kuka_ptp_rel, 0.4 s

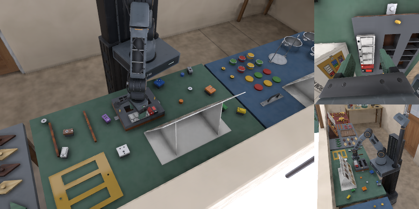R joints 41 30 124 0 26 52, 338 -245 93, 0 0 -100, -100 7 0, 64. Torso joints 568. Base. Camera 837 -615 919, -45 44 -78, 65 76 6

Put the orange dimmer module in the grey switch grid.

PTP_REL {A1 -16.33, A2 -3.69, A3 7.45, A4 0.26, A5 -3.56, A6 -4.21}
